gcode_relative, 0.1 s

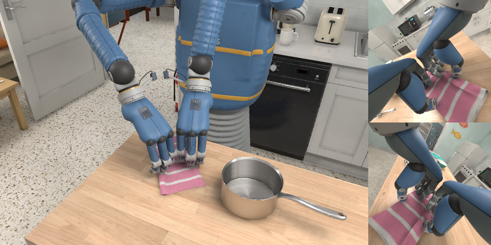R 723 29 27, -3 0 -100, 45 89 -1, 47, tips 27 39 198, 37 111 200, 7 111 199, -22 112 194. L 655 103 27, 0 -2 -100, -93 -36 1, 48, tips 26 -38 198, 37 -112 200, 7 -112 200, -22 -112 193. Camera 1427 462 737, -74 -36 -57, -43 90 1

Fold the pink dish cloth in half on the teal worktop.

T1 G91 G1 X-1.0 Y0.1 Z0.0 A0.0 B0.0 C0.0 S47.7
T2 G91 G1 X-1.1 Y-0.2 Z-0.9 A0.0 B0.0 C0.0 S48.5
